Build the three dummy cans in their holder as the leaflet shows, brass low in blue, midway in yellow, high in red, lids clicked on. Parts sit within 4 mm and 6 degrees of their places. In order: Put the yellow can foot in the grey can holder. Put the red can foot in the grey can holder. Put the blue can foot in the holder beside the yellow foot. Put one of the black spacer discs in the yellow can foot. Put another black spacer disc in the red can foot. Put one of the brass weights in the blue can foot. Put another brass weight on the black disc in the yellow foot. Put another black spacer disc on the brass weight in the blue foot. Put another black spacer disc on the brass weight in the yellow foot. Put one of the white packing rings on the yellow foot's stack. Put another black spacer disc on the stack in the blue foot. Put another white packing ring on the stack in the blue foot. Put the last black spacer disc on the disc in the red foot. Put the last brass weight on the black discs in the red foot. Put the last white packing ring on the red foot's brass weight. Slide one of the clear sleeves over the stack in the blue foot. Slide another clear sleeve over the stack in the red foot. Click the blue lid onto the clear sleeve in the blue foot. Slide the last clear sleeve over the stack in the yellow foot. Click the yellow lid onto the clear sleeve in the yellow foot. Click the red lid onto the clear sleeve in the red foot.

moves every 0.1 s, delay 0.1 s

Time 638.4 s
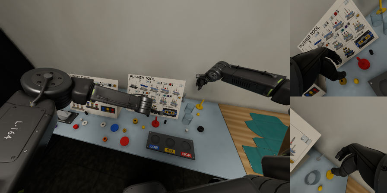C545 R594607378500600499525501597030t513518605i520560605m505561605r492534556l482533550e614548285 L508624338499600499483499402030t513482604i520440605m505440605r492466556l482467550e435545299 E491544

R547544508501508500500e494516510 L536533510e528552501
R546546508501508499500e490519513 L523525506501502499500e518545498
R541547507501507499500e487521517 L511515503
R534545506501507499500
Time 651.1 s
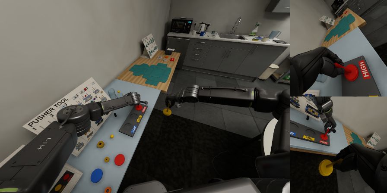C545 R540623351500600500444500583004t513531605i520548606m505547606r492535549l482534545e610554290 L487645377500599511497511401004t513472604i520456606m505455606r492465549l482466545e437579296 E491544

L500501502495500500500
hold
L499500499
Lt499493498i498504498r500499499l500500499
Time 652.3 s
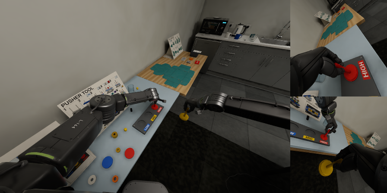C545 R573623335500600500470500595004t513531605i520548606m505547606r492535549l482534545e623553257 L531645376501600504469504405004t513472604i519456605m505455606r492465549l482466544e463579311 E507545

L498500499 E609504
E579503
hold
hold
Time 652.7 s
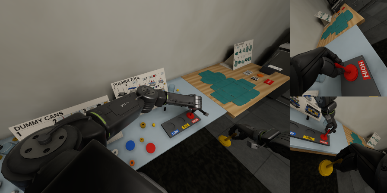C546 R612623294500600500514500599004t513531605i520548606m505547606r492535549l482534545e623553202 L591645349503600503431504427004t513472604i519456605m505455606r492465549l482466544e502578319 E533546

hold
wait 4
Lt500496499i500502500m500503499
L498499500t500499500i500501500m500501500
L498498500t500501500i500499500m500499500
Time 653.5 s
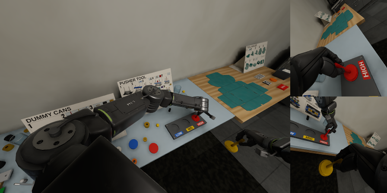C546 R615623290500600500517500598004t513531605i520548606m505547606r492535549l482534545e622553197 L596645346503600503428504430004t513472604i520456606m505454606r492465549l482466544e506578319 E535546

R498499501 L498497499t500502500i500498500m500498500
R494500505501501500500 L498492499t500502500i500497500m500497500
R488501511501502500500 L498485499t500503500i500497500m500497500
R476504521502504499500 L498472500t500507500i500489500m500490500r500500502l500500501
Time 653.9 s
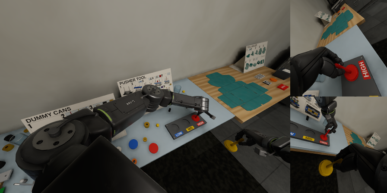C546 R614623291500600501518499598004t513531605i520548606m505547606r492535549l482534545e622553197 L595644346503600503429504430009t513475605i520453606m505452606r492465549l482466544e505578319 E535546

R466508532503506499500 L496460502t500510500i500487500m500488500r500500503l501502502e494478512
R458511541504508498500 L488453509499502499500t500506499m500490499r500500503l500501504e485474519
R454514546504508498500 L479452518499503499500t500502499r499500503e475473523
R452515548505509498500 L467456528498505498500t500499500e463477527
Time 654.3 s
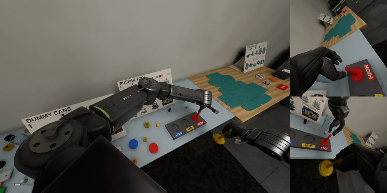C546 R603626302501600503525496597004t513531605i520548606m505547606r492535549l482534545e622556209 L594631347504600503428505431030t513483604i520441606m505440605r492465552l482467547e502572324 E535546

R451515549505509498500 L459460535498506497500r500500502l501500501e454481527
R451516548505509499500 L453465538497507497500m501500500l501500501e450483525
R451517548505509499500 L448470538497507496500l500500501e445488521
R454519545505509498500 L444474535497508496500r500501501l500500501e444489518
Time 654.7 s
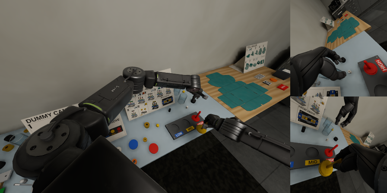C546 R588632318503600508535492593004t514531605i520548606m505547606r492535549l482534545e617564229 L581618359507600500423505436030t513482604i520440606m505439605r492465554l482467549e487564333 E535546

R458520541505508498500 L441477531496508496500l500500501
R468518530 L437479525496509496500
R480515519503503499500t499508497e478514523 L435481520496509495500r500501501
R490510508 L433483514496509495500
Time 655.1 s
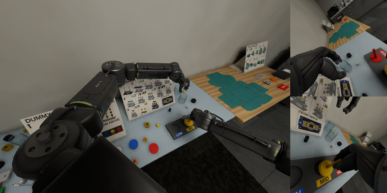C547 R575638332506599511542487590004t514531605i520548606m505547606r492535549l482534545e606572246 L561610369512599496418507443030t513482605i520440606m506439605r492466555l482467550e467560338 E535546

L432486510496509496500
L432488506496508497500
L432489503496508497500
L431490499496508498500
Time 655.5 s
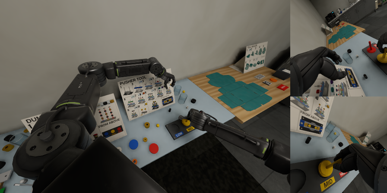C546 R573641333506599513543486589004t513531605i520548606m505547606r492535549l482534545e603574249 L538606373516598490413509451030t513482605i520440606m506439605r492466556l482467550e445560337 E535546

L431490496497507498500
L431491493497506499500
L432491490498506499500
L432492488498505500500
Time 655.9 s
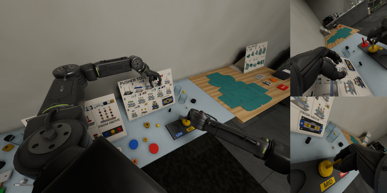C547 R573641333506599513543486589004t513531605i520548606m505547606r492535549l482534545e603574249 L515603372518597486410510458030t513482605i520440606m506439605r492466556l482467550e425560330 E535546

L432492487499504501500
L433493485500503502500
L433493483
L433493482501502502500
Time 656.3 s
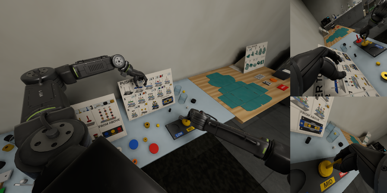C546 R574641333506599513543486589004t513531605i520548606m505547606r492535549l482534545e604575249 L492600368516598485408510462030t513482605i520440606m506439605r492466556l482467550e409557319 E535546

L433494482502501503500
L433496483502500504500e469490458
L433499484502499504500e473493458
L432502486503499504500
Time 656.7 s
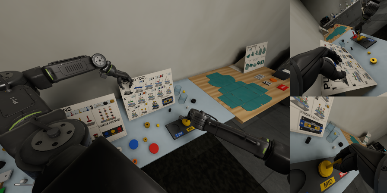C546 R574640334506599513543486589004t513531605i520548606m505547606r492535549l482534545e604574249 L469598362513598488408508463030t513482605i520440606m506439605r492466556l482467550e396552305 E535546

L432505488503499505500
L432510491504499505500
L434516494504498505500
L437523500504498505500
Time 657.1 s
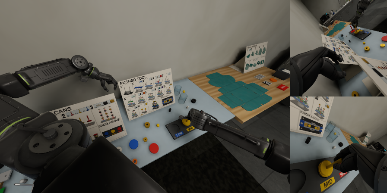C546 R574640334506599513543486589004t513531605i520548606m505547606r492535549l482534545e604574249 L446601359509599493408505462030t513482605i520440606m506439605r492466556l482467550e389550290 E535546

L441530504504498505500
L447535508503498505500
L454539510503498504500
L462542509503499504500
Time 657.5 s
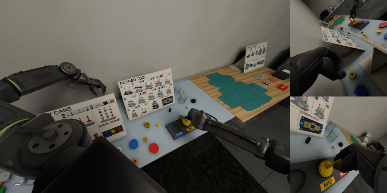C546 R574640334506599513543486589004t513531605i520548606m505547606r492535549l482534545e604574249 L426611361504600497409503459030t513482605i520440606m506439605r492466556l482467550e387550285 E535546

L469543508
L476544505502500503500
L483544504502500503500
L490537501
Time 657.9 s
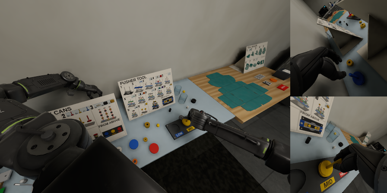C546 R574640334506599513543486589004t513531605i520548606m505547606r492535549l482534545e604574249 L415627364502600499409501459030t513482605i520440606m506439605r492466556l482467550e388553289 E535546

L495527500
L498515499
Rt501508498
hold
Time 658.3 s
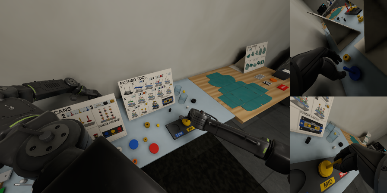C546 R574640334506599513543486589004t513531605i520548606m505547606r492535549l482534545e604574249 L413636365500600500409500459030t513482605i520440606m506439605r492466556l482467550e390556293 E535546

hold
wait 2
R501500498 L501499498
R502500497 L503499498
R503500497
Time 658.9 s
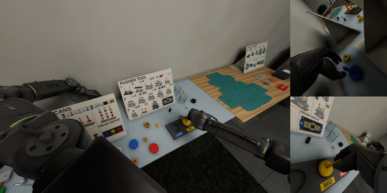C546 R574640334506599513543486589004t514531605i520548606m505547606r492535549l482534545e604574249 L413636365500600500409500459030t513482605i520440606m506439605r492466556l482467550e390556293 E535546

L502498498
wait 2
R500499499
hold
R500500499 L500505499t500495500i500507499m500505500
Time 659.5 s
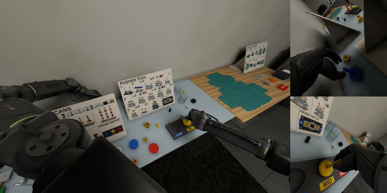C546 R575641333506599513543486589004t514531605i520548606m505547606r492535549l482534545e604574249 L414636365500600500409500459030t513482605i520440606m506439605r492466556l482467550e390556293 E535546

R500503500 L500517499
R499505500 L500525499t500495500i500506500m500505500
R499506500 L500526500t500496500i500504500m500505500
R499505498 L500520499t500496500i500505500m500505500
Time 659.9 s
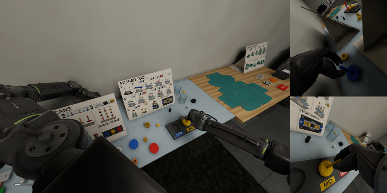C546 R574642334506599513543486589004t514531605i520548606m505547606r492535549l482534545e604575249 L414642365500600500409500459018t513477605i520447605m506444605r492466556l482467550e391557296 E535546

R500505497 L500513499t500496500i500505500m500505500
R500504497498500501500 L500507498t500495500i500505500m500505500
R501504500495500502500 Lt500495500i500505500m500505500
R502504504493500503500 Lt500495500i500506500m500505500
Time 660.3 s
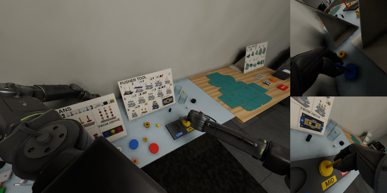C546 R574644333506599511543487589004t514531605i520548606m505547606r492535549l482534545e603576249 L414647365500600500409500459008t513472605i520452606m506451605r492466556l482467550e393558299 E535546

R502503506492500503500 Lt500498499i499502499m500501499
R502502505493500502500 Lt500494497i499503498m499502498r500500499l500500499
Lt501492497m499503498r500500497l501500498
Li499503499
